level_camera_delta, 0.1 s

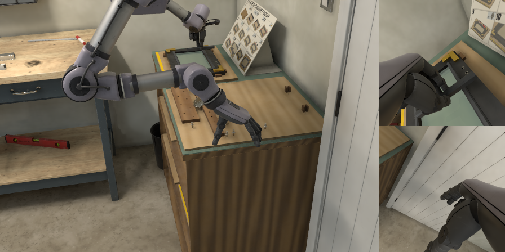R 107 670 1051, -1 100 -10, 100 2 6, 96, tips 15 -12 123, 26 105 124, 5 106 125, -16 106 122, -40 102 103. L 28 750 2065, -1 100 0, 15 0 -99, 6, tips 15 -36 124, 21 -57 125, 5 -57 125, -12 -43 55, -28 -40 51. Base. Camera 843, -2 51 86, 100 4 0

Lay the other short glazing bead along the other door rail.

R500500500500500500500 L467505544500481500494t503479492i499511496m500510495r500500500l500500500 B500500500
